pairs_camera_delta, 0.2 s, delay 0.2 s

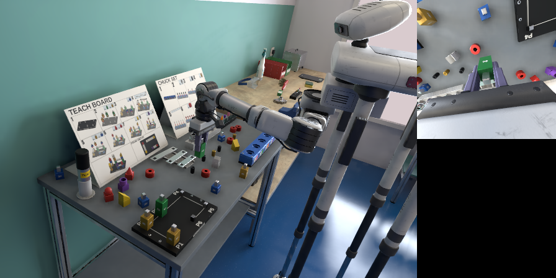R -31 29 1120, -12 87 47, -58 32 -75, 28. Base. Camera 1579, 12 -88 -47

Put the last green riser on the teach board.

position x=-40 y=+58 z=-98 rotation rx=+0.3 ry=-4.2 rz=-2.0 grip=-28 | base forward=+0 left=+0 turn_left=+0.0
